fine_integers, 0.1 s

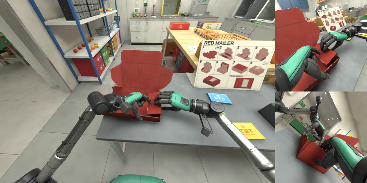R 472 -81 59, 31 69 -65, 5 67 74, 36, tips 15 22 124, 21 73 125, 4 73 125, -12 73 121, -28 75 109. L 432 -7 74, -4 -50 -86, -87 44 -21, 55, tips 15 1 125, 15 -95 126, 6 -44 74, -10 -40 66, -21 -39 60. Base. Head 4 32. Camera 180 6 441, 71 6 -70, 7 -100 -1
47231,-8106,5883,2536,26254,11511,3641,1548,2150,12434,2102,7298,12534,369,7284,12528,-1220,7316,12148,-2784,7533,10946,43153,-726,7375,13942,-23996,6184,5529,1517,97,12466,1513,-9510,12568,613,-4352,7414,-962,-4040,6620,-2140,-3888,5975,0,0,0,686,5649

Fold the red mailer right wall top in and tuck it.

47346,-8146,5276,2593,26282,11462,2141,1584,2111,12413,2095,6635,12429,444,7174,12441,-1217,7320,12144,-2777,7551,10945,43806,-885,7288,13973,-23976,6053,5503,1516,98,12417,1515,-9483,12511,614,-4353,7380,-965,-4000,6610,-2126,-3894,5969,-4,0,-3,674,5666
